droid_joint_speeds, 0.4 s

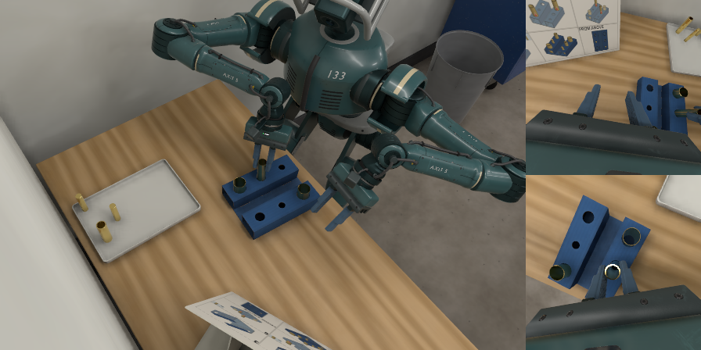R joints 109 17 -93 121 87 -82 -95, 357 17 101, 33 12 -94, 35 -94 1, 23. L joints 105 79 -82 135 82 -70 -141, 427 248 173, 64 -23 -74, -34 -94 0, 46. Torso joints 254. Base. Camera 959 443 1099, -47 -33 -82, -62 78 4

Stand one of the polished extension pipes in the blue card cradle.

[-0.04, 0.00, -0.04, 0.02, -0.06, 0.02, 0.02, 0.86, 0.00, 0.00, 0.00, 0.00, 0.00, 0.00, 0.00, 0.58, 0.000, 0.000, 0.000, 0.000]
